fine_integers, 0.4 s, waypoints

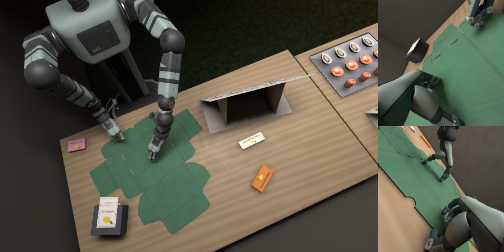R 432 -138 786, 21 3 -98, 97 13 21, 23, tips 13 14 91, 14 64 92, 5 37 62, -8 34 55. L 583 -14 793, 2 -2 -100, -47 88 -3, 81, tips 13 10 103, 18 -88 105, 3 -89 105, -11 -90 102. Base. Camera 904 51 1732, -34 12 -93, 48 87 -6
43226,-13808,78640,19667,22527,2429,2337,1341,1439,9075,1350,6409,9168,511,3663,6249,-838,3368,5550,58299,-1416,79313,-7501,30379,-396,8060,1269,978,10271,1768,-8792,10464,350,-8904,10520,-1060,-9026,10237,0,0,0

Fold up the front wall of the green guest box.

43374,-13839,78420,19677,22539,2426,2351,1309,1501,9092,1347,6404,9172,530,3661,6311,-838,3364,5480,58205,-1273,78454,-7565,30505,24,8060,1371,595,10373,1767,-8961,10451,250,-9305,10611,-1053,-9021,10241,1,-5,2
